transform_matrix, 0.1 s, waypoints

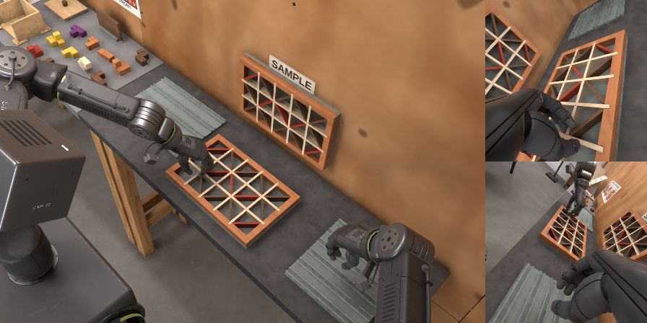R 501 -254 130, 0 0 -100, 17 99 0, 14, tips 13 26 104, 20 53 105, 5 53 105, -9 33 55, -17 33 50. L 478 170 50, -1 1 -100, -75 66 1, 16, tips 12 -26 105, 20 -52 105, 6 -58 106, -9 -36 48, -18 -35 43. Base. Camera 41 -435 995, 45 45 -78, 71 -70 0
right matrix: -0.985 0.170 -0.004 0.501 0.170 0.985 0.003 -0.254 0.004 0.003 -1.000 0.130; gripper: 0.014; thumb: 0.013 0.026 0.104; index: 0.020 0.053 0.105; middle: 0.005 0.053 0.105; ring: -0.009 0.033 0.055; little: -0.017 0.033 0.050
left matrix: -0.665 -0.747 -0.008 0.478 -0.747 0.665 0.007 0.170 0.000 0.010 -1.000 0.050; gripper: 0.016; thumb: 0.012 -0.026 0.105; index: 0.020 -0.052 0.105; middle: 0.006 -0.058 0.106; ring: -0.009 -0.036 0.048; little: -0.018 -0.035 0.043
base: 0.000 0.000 0.000

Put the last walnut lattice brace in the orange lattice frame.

right matrix: -0.986 0.167 -0.002 0.500 0.167 0.986 0.003 -0.253 0.002 0.003 -1.000 0.130; index: 0.019 0.052 0.105; little: -0.018 0.033 0.050
left matrix: -0.592 -0.806 -0.010 0.480 -0.806 0.592 0.007 0.211 0.000 0.012 -1.000 0.056; gripper: 0.014; middle: 0.006 -0.054 0.105; ring: -0.009 -0.034 0.052; little: -0.018 -0.033 0.047
